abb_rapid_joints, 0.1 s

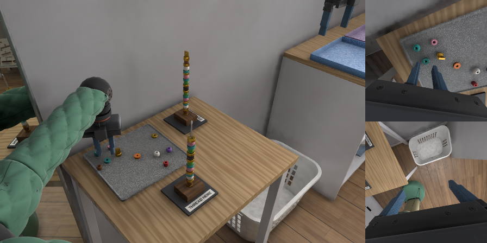R joints -9 123 27 113 -55 91 -146, 594 -440 364, 0 0 -100, 0 -100 0, 110. L joints 97 48 -98 96 94 -87 19, 828 278 55, 0 1 -100, -47 -88 0, 29. Torso joints 480. Base. Camera 106 528 712, 64 -49 -60, -60 -80 1
T_ROB_R: MoveAbsJ [-9.1,122.5,27.3,112.6,-54.6,90.7,-146.5], vmax, fine, tool0;
T_ROB_R: g_MoveTo 110.0;
T_ROB_L: MoveAbsJ [96.9,48.1,-97.5,96.1,93.9,-87.2,19.4], vmax, fine, tool0;
T_ROB_L: g_MoveTo 29.3;
Set_torso [479.9];
Set_base [0.0,0.0,0.0];

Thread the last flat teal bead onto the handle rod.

T_ROB_R: MoveAbsJ [-9.2,122.4,27.3,112.6,-54.6,90.7,-146.4], vmax, fine, tool0;
T_ROB_L: MoveAbsJ [96.4,48.1,-97.2,96.1,93.5,-87.2,19.6], vmax, fine, tool0;
Set_torso [480.9];
